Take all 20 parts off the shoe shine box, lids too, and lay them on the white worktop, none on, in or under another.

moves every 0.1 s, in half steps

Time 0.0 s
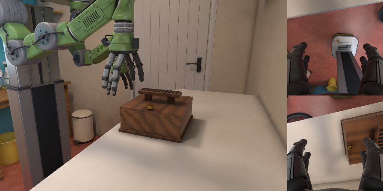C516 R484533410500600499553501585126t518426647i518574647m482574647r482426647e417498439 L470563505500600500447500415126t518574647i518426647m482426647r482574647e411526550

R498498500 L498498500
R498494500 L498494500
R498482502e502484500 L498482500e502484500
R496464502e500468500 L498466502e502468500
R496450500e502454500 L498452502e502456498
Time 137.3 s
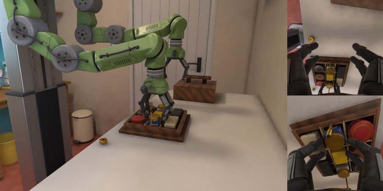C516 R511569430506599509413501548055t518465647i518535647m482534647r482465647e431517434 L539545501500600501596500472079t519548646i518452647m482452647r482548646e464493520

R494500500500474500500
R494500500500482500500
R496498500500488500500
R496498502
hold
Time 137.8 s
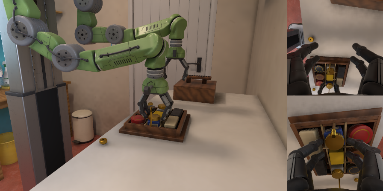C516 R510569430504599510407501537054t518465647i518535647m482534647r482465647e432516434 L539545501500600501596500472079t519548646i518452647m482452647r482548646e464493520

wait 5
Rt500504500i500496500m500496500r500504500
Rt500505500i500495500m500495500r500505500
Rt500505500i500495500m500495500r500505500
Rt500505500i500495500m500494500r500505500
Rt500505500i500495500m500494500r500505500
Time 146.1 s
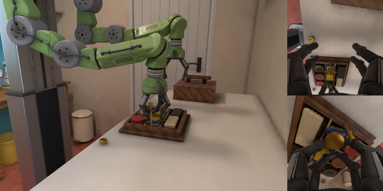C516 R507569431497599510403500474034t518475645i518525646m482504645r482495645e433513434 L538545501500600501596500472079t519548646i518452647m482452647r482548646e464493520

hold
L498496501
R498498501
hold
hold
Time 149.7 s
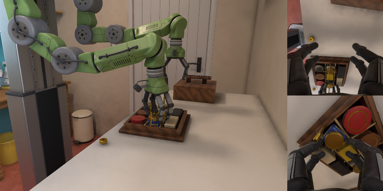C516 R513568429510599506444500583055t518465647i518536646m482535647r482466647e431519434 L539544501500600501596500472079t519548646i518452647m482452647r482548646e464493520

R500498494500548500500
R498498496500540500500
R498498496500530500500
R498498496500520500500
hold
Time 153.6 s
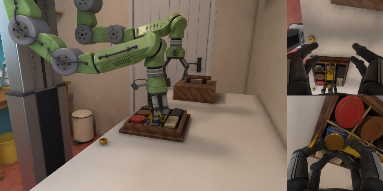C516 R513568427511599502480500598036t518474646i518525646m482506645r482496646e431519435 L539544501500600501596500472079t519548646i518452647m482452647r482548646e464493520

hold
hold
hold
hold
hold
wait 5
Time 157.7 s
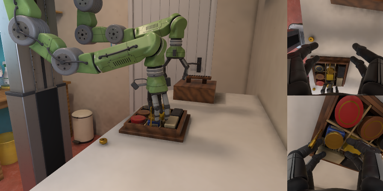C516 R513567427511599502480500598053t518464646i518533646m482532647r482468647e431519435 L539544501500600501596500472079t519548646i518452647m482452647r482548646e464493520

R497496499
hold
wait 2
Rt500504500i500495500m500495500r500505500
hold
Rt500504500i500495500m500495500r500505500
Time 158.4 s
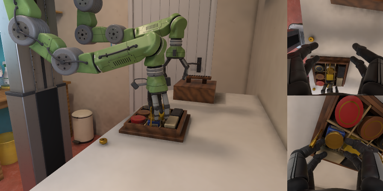C516 R513567427511599502480500598043t518470646i518529647m482528647r482472647e431519435 L539544501500600501596500472079t519548646i518452647m482452647r482548646e464493520

Rt500504500i500495500m500495500r500505500
Rt500499500i500495500m500495500r500505500
Ri500499500m500495500r500505500
Ri500501500m500495500r500505500
Rm500495500r500505500
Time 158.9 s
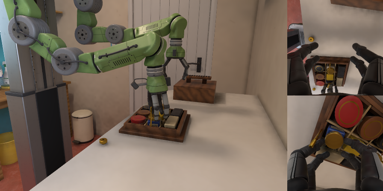C516 R513567427511599502480500598042t518469646i518528647m482521647r482479647e431519435 L539544501500600501596500472079t519548646i518452647m482452647r482548646e464493520

Rm500495500r500505500
Rm500495500r500505500
Rm500495500r500505500
Rm500495500r500505500
Rm500495500r500505500
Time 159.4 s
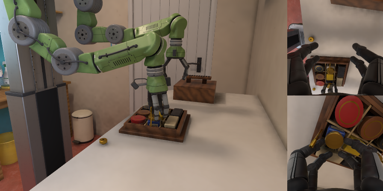C516 R513567427511599502480500598043t518469646i518528647m482514647r482486647e431519435 L539544501500600501596500472079t519548646i518452647m482452647r482548646e464493520

Rm500495500r500506500
Rm500495500r500506500
Rm500495500r500506500
Rm500495500r500505500
Rt500501500i500498499m500498499r500502499
Rt500508499i500488497m500490495r500510495
Rt500502500i500498500m500497499r500502499
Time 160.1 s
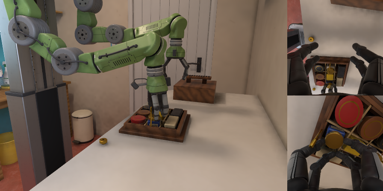C516 R513567427511599502480500598040t518471646i518526646m482507646r482494646e431519435 L539544501500600501596500472079t519548646i518452647m482452647r482548646e464493520

Rt500502500i500497500m500496499r500505499
Rt500508498i500488497m500488495r500513494
Rt500515496i500478493m500479489r500521488
Rt500516495i500477491m500477487r500523486
Rt500517495i500476491m500477487r500523487
R498498501500496500500i500477492
R496498502500490500500
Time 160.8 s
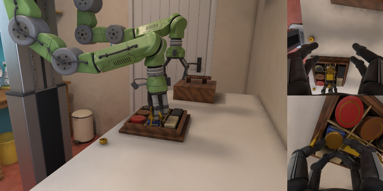C516 R513567427511599502478500598037t518472646i518525646m482506646r482496646e431519435 L539544501500600501596500472079t519548646i518452647m482452647r482548646e464493520

R497498503500482500500
R497498503500476500500
R497496503500470500500
R497496503500468500500
R497496503500470500500
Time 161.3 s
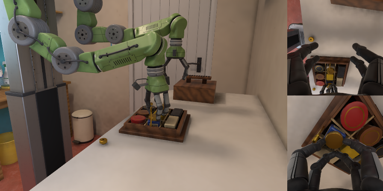C516 R513567428510599505455500589037t518472646i518525646m482506646r482496646e431518434 L539544501500600501596500472079t519548646i518452647m482452647r482548646e464493520

R496496506500470500500
R495498504502470499500
R495498504502470499500
R494498502499470498500
R494498502499468498500
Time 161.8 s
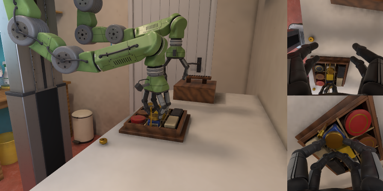C516 R512567430509599507432500573037t518472646i518525646m482506646r482496646e431518434 L539544501500600501596500472079t519548646i518452647m482452647r482548646e464493520

R494498502500468500500
R494498502500470500500
R494498502500470500500
R493498503500470500500
R493498503500470500500
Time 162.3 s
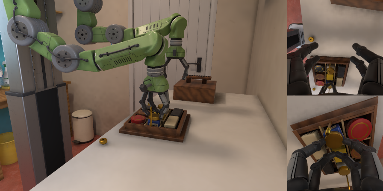C516 R511567430506599510414500552037t518472646i518525646m482506646r482496646e432517434 L539544501500600501596500472079t519548646i518452647m482452647r482548646e464493520

R493498503500470500500
R493498503500470500500
R494498502500470500500
R494498502500468500500
R494498500500470500500
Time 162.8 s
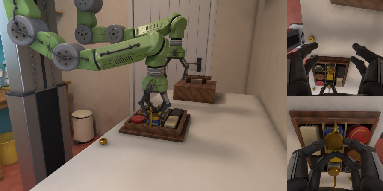C516 R510567431503599511403500525037t518472646i518525646m482506646r482496646e432515434 L539544501500600501596500472079t519548646i518452647m482452647r482548646e464493520

R494498500500470500500
R494498500500470500500
R494498502499470498500
R494498500499470498500
R494498500500468500500
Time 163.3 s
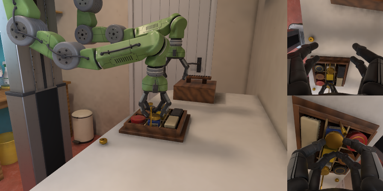C516 R508567431500599511400500497037t518472646i518525646m482506646r482496646e432514434 L539544501500600501596500472079t519548646i518452647m482452647r482548646e464493520

R495498498500468500500
R495498498500470500500
R493498499500470500500
R493498499500470500500
R493498499500470500500
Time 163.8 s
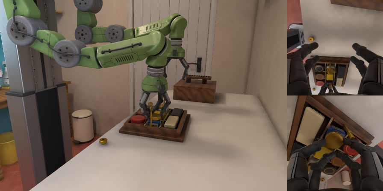C516 R507567431497599511405500469037t518472646i518525646m482506646r482496646e433512434 L539544501500600501596500472079t519548646i518452647m482452647r482548646e464493520

R495496498500472500500
R496498500500476500500
R496498500499480498500
R496498500499484498500
R496498500500490500500
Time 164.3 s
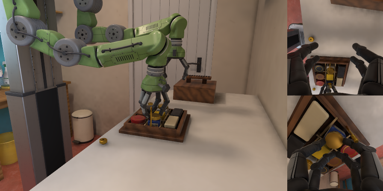C516 R507567431495599510412501452037t518472646i518525646m482506646r482496646e433511434 L539544501500600501596500472079t519548646i518452647m482452647r482548646e464493520

hold
hold
Rt500513496i500483495m500482491r500518491
Rt500504499i500494499m500494498r500506498
Rt500499500i500501500m500501500r500499500
Rt500499500m500501500
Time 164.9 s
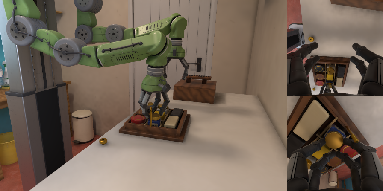C516 R506567431495599510413500451039t518471646i518526647m482507647r482495647e434511434 L539544501500600501596500472079t519548646i518452647m482452647r482548646e464493520

Rt500498500i500501499m500501499r500499499
Rt500498500i500502500m500502500r500498500
Rt500495500i500505500m500507500r500493500
Rt500490500i500511500m500518500r500482500
Rt500491500i500510500m500524500r500476500
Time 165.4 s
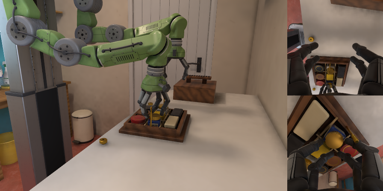C516 R506567431495599510413500451052t518464647i518532646m482515646r482486647e434511434 L539544501500600501596500472079t519548646i518452647m482452647r482548646e464493520

Rt500495500i500505500r500479500
Rt500501500i500500501m500511500
Rt500503500i500498500
Rt500504500m500502500
Rt500504500
hold
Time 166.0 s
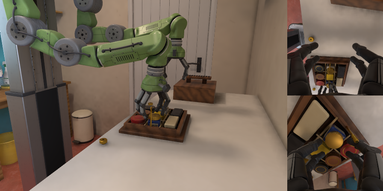C516 R506567431495599510413500451055t518464647i518535646m482534647r482465647e434511434 L539544501500600501596500472079t519548646i518452647m482452647r482548646e464493520

hold
R498498501500502500500
R500498500500514500500
R501498502500528500500
R503498501499542498500
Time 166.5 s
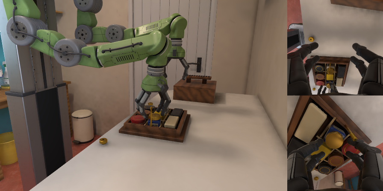C516 R507567431496599511407500464055t518465647i518535646m482535647r482465647e434512434 L539544501500600501596500472079t519548646i518452647m482452647r482548646e464493520

R504498500499554498500
R504500500500558500500
R507500501500558500500
R506500500500558500500
R506498500500560500500
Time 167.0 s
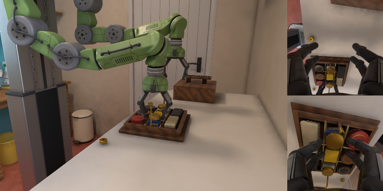C516 R509567431501599511401500511055t518465647i518535646m482535647r482465647e433515434 L539544501500600501596500472079t519548646i518452647m482452647r482548646e464493520

R506498498500560500500
R504498498500558500500
R503498497500558500500
R503498497500560500500
R502498495499560498500
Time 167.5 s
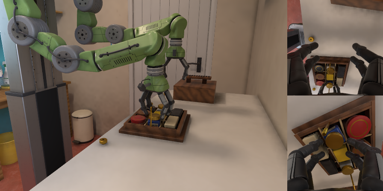C516 R511567430507599508422500562055t518465647i518535646m482535647r482465647e432517434 L539544501500600501596500472079t519548646i518452647m482452647r482548646e464493520

R502500495499558498500
R501500493500558500500
R503498492500558500500
R503498492500552500500
R502500495500544500500
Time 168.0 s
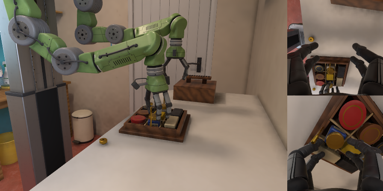C516 R513567428510599504463500593055t518465647i518535646m482535647r482465647e431519434 L539544501500600501596500472079t519548646i518452647m482452647r482548646e464493520

R498500496500534500500
R497500497500522500500
R497500497500512500500
hold
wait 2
Rt500505500i500495500m500495500r500505500
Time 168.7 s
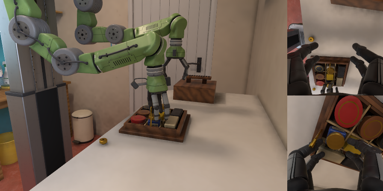C516 R513567427511599501482500598055t518465647i518535646m482535647r482465647e431520435 L539544501500600501596500472079t519548646i518452647m482452647r482548646e464493520

hold
Rt500505500i500495500m500495500r500505500
Rt500505500i500495500m500495500r500505500
Rt500505500i500495500m500495500r500505500
Rt500505500i500499500m500495500r500505500
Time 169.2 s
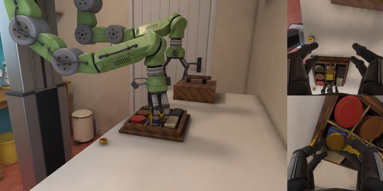C516 R513567427511599502481500598041t518472647i518529647m482527647r482473647e431520435 L539544501500600501596500472079t519548646i518452647m482452647r482548646e464493520

Rt501500500i500501500m500495500r500505500
Rm500495500r500505500
Rm500495500r500505500
Rt499500500m500495500r500505500
Rm500495500r500505500
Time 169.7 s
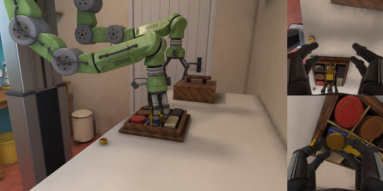C516 R513567427511599502481500598043t519472647i518531647m482520647r482480647e431520435 L539544501500600501596500472079t519548646i518452647m482452647r482548646e464493520

Rm500495500r500505500
Rm500495500r500505500
Rm500495500r500505500
Rm500495500r500505500
Rm500495500r500505500
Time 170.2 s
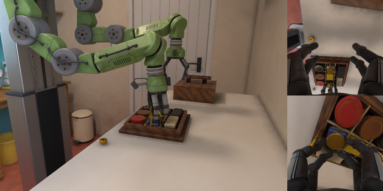C516 R513567427511599502481500598043t518472647i518531647m482513647r482487647e431520435 L539544501500600501596500472079t519548646i518452647m482452647r482548646e464493520

Rm500495500r500505500
Rm500495500r500505500
Rm500495500r500505500
Rt500505499i500493499m500495498r500505498
R498498501500496500500t500512497i500484496m500487493r500513493
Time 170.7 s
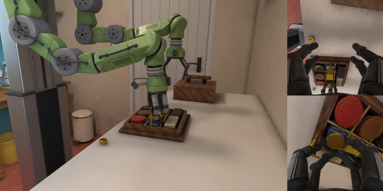C516 R513567427511599502481500598042t518472647i518530647m482507647r482493647e431520435 L539544501500600501596500472079t519548646i518452647m482452647r482548646e464493520

R497498503500488500500t500518495i500476493m500479488r500521488
R495498504499478498500t500518494i500476492m500479488r500521488
R495500504500468500500i500475492m500479488r500521488
R495498504500464500500
R495498504502462499500
